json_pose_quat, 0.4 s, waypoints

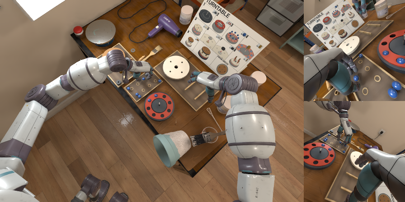R 900 -215 903, 1 0 -100, 38 92 0, 119, tips 21 -14 151, 30 130 153, 6 130 154. L 862 112 792, 0 0 -100, -82 57 0, 32, tips 22 -32 153, 34 -84 155, 9 -85 154. Base. Camera 481 -184 1695, 29 18 -94, 51 -86 -1
{"right": {"position": [0.900, -0.215, 0.903], "rotation": [0.003, 0.194, 0.981, 0.000], "gripper": 0.119, "thumb": [0.021, -0.014, 0.151], "index": [0.030, 0.130, 0.153], "middle": [0.006, 0.130, 0.154]}, "left": {"position": [0.862, 0.112, 0.792], "rotation": [0.002, 0.466, -0.885, -0.001], "gripper": 0.032, "thumb": [0.022, -0.032, 0.153], "index": [0.034, -0.084, 0.155], "middle": [0.009, -0.085, 0.154]}, "base": [0.000, 0.000, 0.000]}

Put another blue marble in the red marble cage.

{"right": {"position": [0.899, -0.215, 0.903], "thumb": [0.022, -0.014, 0.152], "index": [0.030, 0.130, 0.154]}, "left": {"position": [0.861, 0.111, 0.781], "rotation": [0.001, 0.466, -0.885, -0.001], "gripper": 0.031, "thumb": [0.021, -0.032, 0.153], "index": [0.034, -0.085, 0.155], "middle": [0.008, -0.084, 0.154]}}
